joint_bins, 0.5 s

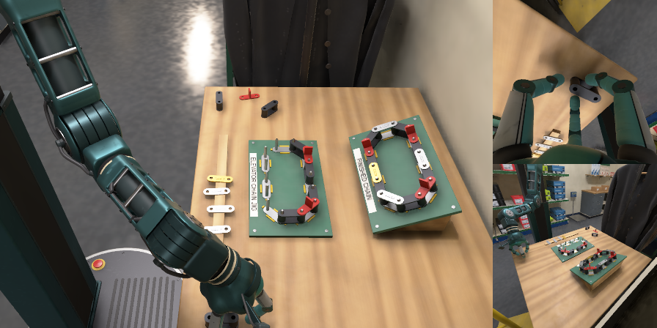R joints 53 19 74 32 -68 124, 396 -329 25, 1 -1 -100, -100 5 -1, 40, tips 0 -28 152, 24 14 153, -25 14 153. Torso joints 805. Base. Camera 398 -681 752, 4 71 -70, 100 -5 1

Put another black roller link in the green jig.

128 128 124 129 131 126 56 128 133 128 124 126 128 132 126 128 128 128 128 128
